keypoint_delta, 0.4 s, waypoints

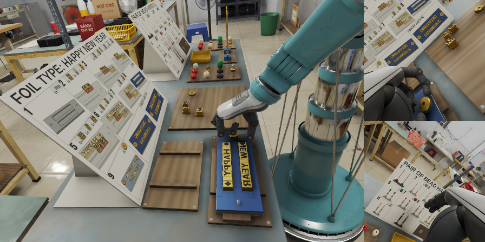R 78 60 954, 0 100 0, -92 0 38, 96, tips 15 -12 123, 21 106 124, 4 106 125. L 82 365 435, 0 100 0, 99 0 -13, 8, tips 4 -31 106, 31 -63 108, 6 -44 71. Base. Camera 379, -7 56 82, 99 13 0

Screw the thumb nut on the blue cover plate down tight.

R500500500 L500500500507500500494500501t513504500i487496500m500500500 B500500500
